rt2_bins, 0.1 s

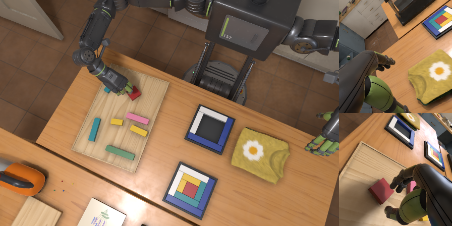R 439 -374 76, -1 6 -100, 10 99 6, 34, tips 15 22 124, 24 71 125, 6 72 125, -10 40 66, -21 39 60. L 384 328 292, 0 0 -100, -100 0 0, 96, tips 15 12 123, 21 -106 124, 4 -106 125, -13 -107 122, -28 -104 102. Base. Camera 692 -32 1014, -24 -12 -96, -41 91 -1

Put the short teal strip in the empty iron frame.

0 127 115 125 128 128 127 163 128 128 128 128 128 128 128 128 128 128 128 128 128 128 128 128 128 128 128 128 128 0 128 128 128 128 128 128 128 128 128 128 128 128 128 128 128 128 128 128
